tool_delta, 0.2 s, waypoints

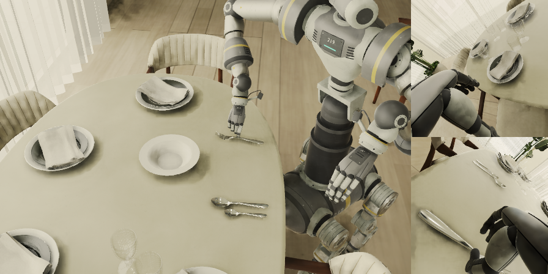R 131 1098 1308, 0 100 0, -21 0 -98, 16, tips 14 19 91, 14 60 91, 5 37 62, -8 34 56, -18 33 50. L 333 765 710, 0 100 0, 80 0 60, 81, tips 13 10 103, 18 -89 104, 3 -90 105, -11 -90 102, -24 -88 86. Camera 1885, 0 65 76, 100 1 0

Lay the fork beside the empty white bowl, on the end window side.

R500500521500500500499t500500500i500500500m500500500l500500500 L500500500
